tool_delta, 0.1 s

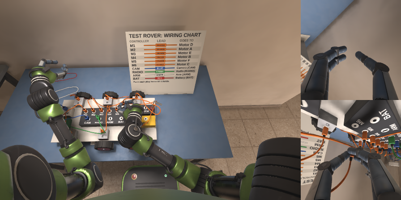R -129 653 351, -48 58 66, -74 15 -66, 0, tips 0 -10 145, 12 1 143, -12 13 147. L -443 527 498, 5 43 90, -76 -58 31, 21, tips 0 20 145, 12 -18 147, -12 -19 146. Base. Head -1 60. Camera 1647, 0 87 50, 100 0 0

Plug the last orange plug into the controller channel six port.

R529509516499508494500t500508497i500499499m500485494 L500500500500500500501t500500500i500500500m500500500 B500500500
